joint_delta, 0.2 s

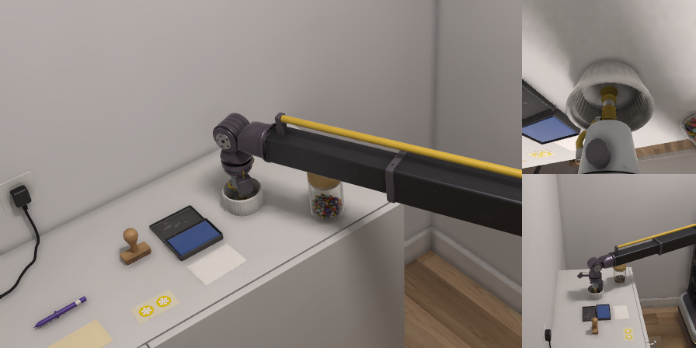R joints 68 88 258 258 0 -88 -145, 428 -921 8, 0 0 -100, -98 21 0, 0. Torso joints 530. Camera 1089 321 1146, -40 -69 -60, -82 57 -11

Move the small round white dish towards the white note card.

R500502500500500498500500
